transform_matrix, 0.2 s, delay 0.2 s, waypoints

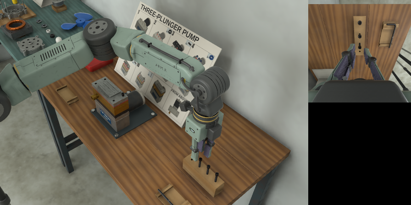R 661 -405 108, 0 0 -100, -100 -6 0, 24. Base. Camera 246 -791 826, 41 60 -69, 82 -57 -1
matrix: 0.063 -0.998 -0.005 0.661 -0.998 -0.063 -0.002 -0.405 0.001 0.005 -1.000 0.108; gripper: 0.024
base: 0.000 0.000 0.000

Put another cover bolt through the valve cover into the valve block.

matrix: 0.073 -0.997 -0.002 0.661 -0.997 -0.073 -0.006 -0.404 0.006 0.002 -1.000 0.097
